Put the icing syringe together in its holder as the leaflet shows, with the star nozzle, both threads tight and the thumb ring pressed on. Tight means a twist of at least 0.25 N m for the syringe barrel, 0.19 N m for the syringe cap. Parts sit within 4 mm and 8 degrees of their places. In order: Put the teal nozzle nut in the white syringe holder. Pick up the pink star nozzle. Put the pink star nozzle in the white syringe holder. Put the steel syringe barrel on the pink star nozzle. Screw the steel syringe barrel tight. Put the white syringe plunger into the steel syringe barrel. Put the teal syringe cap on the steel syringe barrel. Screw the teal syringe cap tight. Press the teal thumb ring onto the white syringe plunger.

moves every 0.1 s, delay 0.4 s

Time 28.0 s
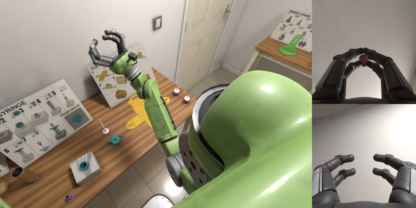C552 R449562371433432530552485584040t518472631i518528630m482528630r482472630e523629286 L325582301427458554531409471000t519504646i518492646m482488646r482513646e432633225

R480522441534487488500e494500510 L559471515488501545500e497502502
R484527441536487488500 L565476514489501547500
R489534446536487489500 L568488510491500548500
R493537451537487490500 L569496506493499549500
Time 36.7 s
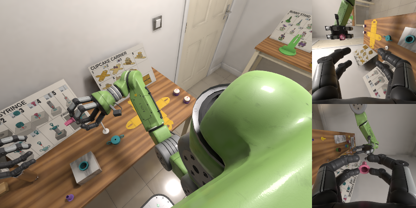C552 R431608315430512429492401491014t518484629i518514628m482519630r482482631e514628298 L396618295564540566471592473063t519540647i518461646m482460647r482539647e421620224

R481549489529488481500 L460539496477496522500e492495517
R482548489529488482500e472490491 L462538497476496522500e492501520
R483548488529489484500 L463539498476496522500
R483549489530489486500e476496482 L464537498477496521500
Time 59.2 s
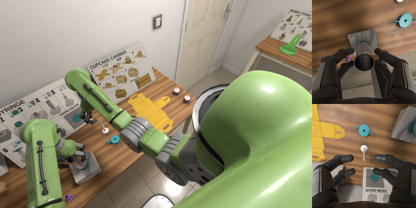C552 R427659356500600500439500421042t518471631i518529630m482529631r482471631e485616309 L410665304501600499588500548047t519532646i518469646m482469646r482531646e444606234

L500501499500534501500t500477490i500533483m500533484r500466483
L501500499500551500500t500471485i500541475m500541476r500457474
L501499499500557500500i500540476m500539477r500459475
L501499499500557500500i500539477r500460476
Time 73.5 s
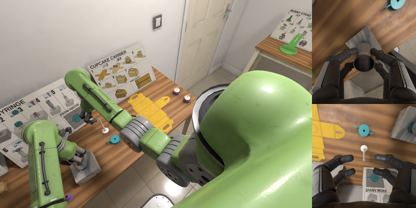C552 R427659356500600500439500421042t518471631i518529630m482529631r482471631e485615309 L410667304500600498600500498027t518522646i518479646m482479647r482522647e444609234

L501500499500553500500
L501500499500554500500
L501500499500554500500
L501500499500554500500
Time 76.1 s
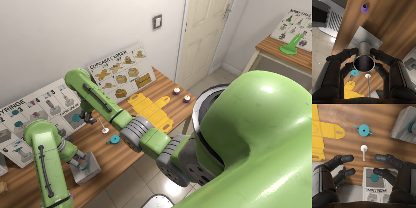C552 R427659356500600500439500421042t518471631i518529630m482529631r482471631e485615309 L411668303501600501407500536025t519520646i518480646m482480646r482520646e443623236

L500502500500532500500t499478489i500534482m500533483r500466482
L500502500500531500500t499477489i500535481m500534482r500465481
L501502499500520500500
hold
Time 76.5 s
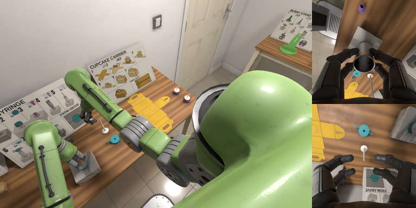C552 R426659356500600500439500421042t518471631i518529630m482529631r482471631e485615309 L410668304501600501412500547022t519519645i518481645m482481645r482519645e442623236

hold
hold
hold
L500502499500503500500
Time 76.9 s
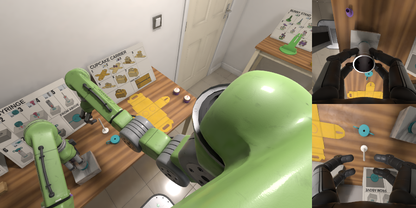C552 R426659356500600500439500421042t518471631i518529630m482529631r482471631e485615309 L410668304501600501432500574021t520518645i518481645m482481645r482519645e442625237

L500502499500511500500
L500502499500517500500
L500502500500514500500
hold
hold
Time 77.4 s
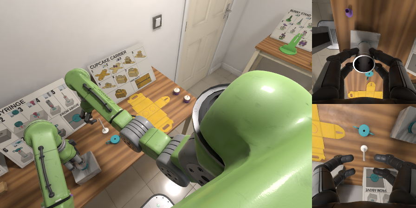C552 R426659356500600500439500421042t518471631i518529630m482529631r482471631e485615309 L410668304501600501434500575021t520518645i518481645m482481645r482519645e442625237

hold
Rt500495506i500505506m500506506r500495506
Rt500485512i500519514m500519514r500481514 Li501535481m501533483r501465482
Rt500469515i500534515m500534515r500466515 Li501535481m501533483r501465482
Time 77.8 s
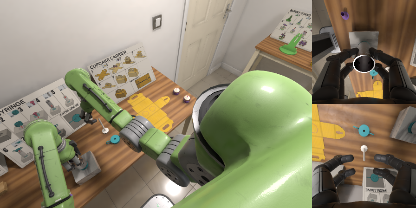C552 R426659356500600500439500421042t518471631i518529630m482529631r482471631e484615310 L410668304502600501445500583022t520518645i518480645m482482645r482519645e442625237

Rt500466510i500536509m500536509r500463509 Li501535481m501533483r501465482
Rt500474503r500476502 Li501536481m502533483r502466482
Rt500486499i500511499m500511499r500489499 Li502536481m502533483r502466482
Li502535481m502533483r502466482
Ri500501500m500501500r500499500 Li502535481m502533483r502466482
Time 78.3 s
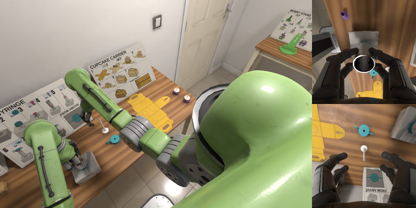C552 R426659356500600500439500421095t518446646i518557646m482557646r482443647e484615310 L410668304502600501444500583022t520518645i518480645m482482645r482519645e442625237

Rt500505500i500497500m500497500r500503500 L500501499t498483493i501528487m501526488r501473488
Rt500511500i500491500m500491500r500509500 Lt499494498i501510497m501509497r501490497
Rt500512500i500488500m500488500r500512500 L500500499t500501500i500500501m500499500r500500501
Rt500509500i500489500m500489500r500511500 Lt500501500i500499500m500499500r500501500
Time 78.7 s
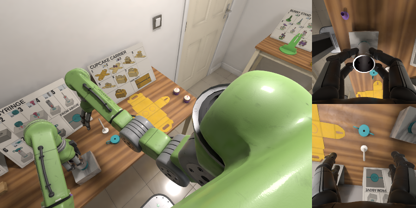C552 R426659356500600500439500421126t518426647i518574646m482574646r482426647e484615310 L410668304502600501445500583022t520518645i518480645m482482645r482519645e442625237

Rt500506500i500488500m500489500r500511500 L500497499t500502500m500499500r500501500
R500499498t500505500i500488500m500489500r500511500 L500490499t499502500i500499499m500499500r500502499
Rt500505500i500488500m500489500r500511500 L501482499t499506500i500496500m500494500r500506500
Rt500506500i500488500m500489500r500511500 L502470499t498513500i500489500m500488500r500512500
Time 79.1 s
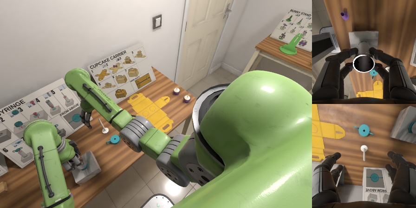C552 R426659356500600500439500421109t518438647i518563647m482563647r482437647e485615309 L410668304502600501445500584025t521519645i518478646m482480646r482520646e442625237

Rt500507500i500488500m500489500r500511500 L504464495500498500500t499506501i500496501m500494501r500504501
Rt500508500i500488500m500488500r500511500 L506467481501487501500t499506501i500494501m500493501r500506501
R501500499t500509500i500488500m500488500r500512500 L508477466502474501500t500505501i500494500m500494500r500506500
R501503499t500509500i500490500m500488500r500512500 L511490456502463500500m500495500r500506500
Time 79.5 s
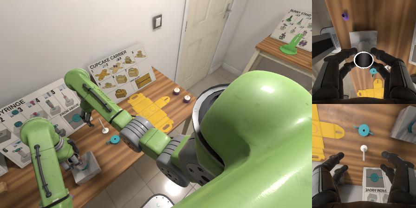C552 R427659356500600500439500421087t518445647i518548647m482550647r482450647e485615309 L411663303501600501446500584034t520524645i518475646m482475646r482525646e443623237

R501507499t500509500i500495500m500495500r500505500 L514501452501457499500t500503500
R501509499t500510500i500497500m500495500r500505500 L515509453499454499500e520500458
R501508499t500504500m500498500r500502500e500502500 L514512456499454499500r500501500e518505463
R501505500t500503499i500492498m500491498r500509498e500502500 L513513457499454499500
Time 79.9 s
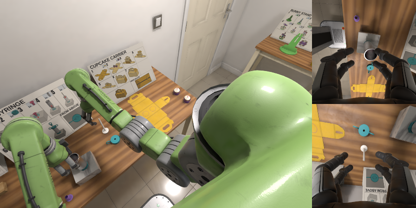C552 R427659356500600500439500421062t518456647i518534647m482535647r482464647e485615309 L413651294499600504427497568052t519534647i518466647m482466647r482533647e445615230

Rt500503500i500499500m500499500r500501500 L512512457499455499500
Rt500505500m500501500 L512513459499458498500
Rt500501499i500501500m500501500r500499500 L511512463499462498500
Rt500503500i500501500m500501500r500499500 L509510472499471498500
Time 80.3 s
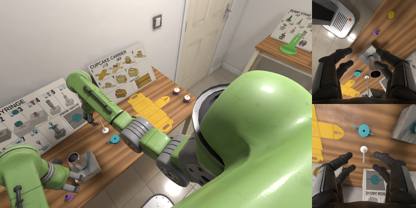C552 R427662356500600500439500421049t518465647i518530647m482530647r482470647e485616309 L419654276498600504401497510056t519536647i518464646m482465647r482535647e454616213

Rt500502500m500501500 L506507482499482498500
L503504492499491499500
L501501497
hold
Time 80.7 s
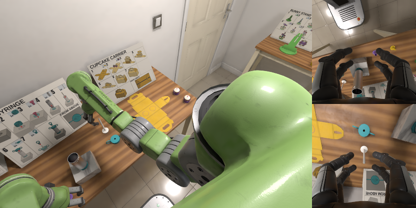C552 R427662356500600500439500421043t518469647i518528646m482528646r482472647e485616309 L423658262498600503409499459056t519536647i518464646m482465647r482536647e462614197

hold
hold
Le497508504
R501499498e499499501 Le498509504
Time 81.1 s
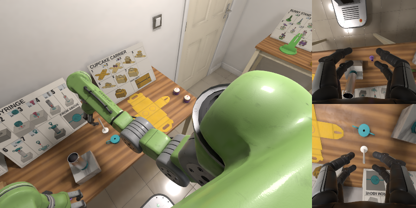C552 R426662356500600500439500421042t518471647i518528646m482529646r482471647e485616309 L425660257499600502417500444056t519536647i518464646m482465647r482536647e465615194

R500499498e500499500
Re500499500
R501499499
hold
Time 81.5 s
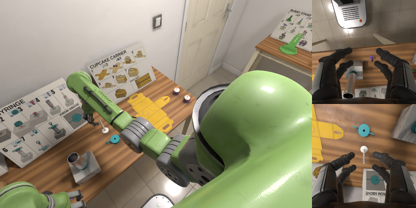C552 R426662356500600500439500421042t518471647i518528646m482529646r482471647e485616309 L425660257499600502417500444056t519536647i518464646m482465647r482536647e465616194

hold
R502506500t500505500i500495500m500496500r500505500
R502513500
R502518500t500505500m500495500r500505500
R500518499t500504500i500496500m500496500r500504500
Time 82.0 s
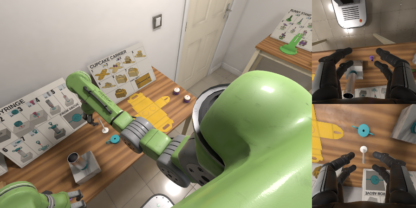C552 R426662356500600500439500421042t518471647i518528646m482529646r482471647e485616309 L425660257499600502417500444056t519536647i518464646m482465647r482536647e464617195

R501516499t500502500i500498500m500498500
R501512499t500505498i500492498m500493498r500508498
R501507499t500501500i500499500m500499500r500501500
Rt500504499i500495499m500495499r500505499
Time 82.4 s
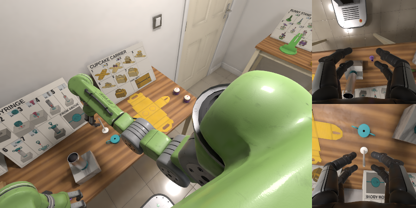C552 R427667356500600500439500421032t518476647i518524646m482525646r482476647e486618309 L425660257499600502417500444056t519536647i518464646m482465647r482536647e464617195

R501500499t500500501i500500501m500500501r500500501
R501501499t500503501i500497501m500497501r500503501
Rt500503501i500497501m500497501r500503501
Rt500505500i500496500m500496500r500505500
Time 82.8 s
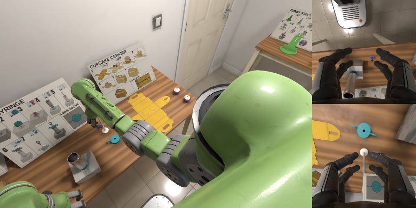C552 R427672356500600500439500421023t518480646i518519645m482520645r482481646e486620308 L425660257499600502417500444056t519536647i518464646m482465647r482536647e464617195

Rt500505500i500495500m500495500r500505500
Rt500505500i500495500m500495500r500505500
Rt500505500i500495500m500495500r500505500
Rt500505500i500495500m500495500r500506500
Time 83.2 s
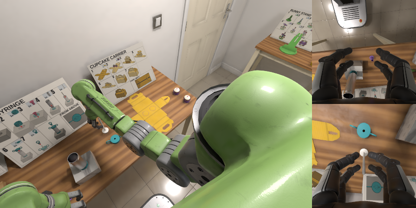C552 R427673356500600500439500421019t518482647i518517647m482518646r482483647e486620308 L425660257499600502417500444056t519536647i518464646m482465647r482536647e464617195

Rt500505500i500495500m500495500r500506500
Rt500505500i500495500m500500499r500500499
Rt500501499i500497499m500496498r500505498
Rt500504497i500493496m500490496r500510495
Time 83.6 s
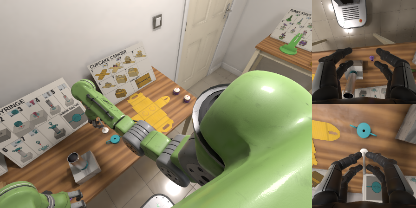C552 R427673356500600500439500421006t518489647i518511647m482512647r482489647e486620308 L425660257499600502417500444056t519536647i518464646m482465647r482536647e464617195

R501500500t500507495i500488493m500486494r500515493
Rt500508496m500485494r500515493
hold
hold
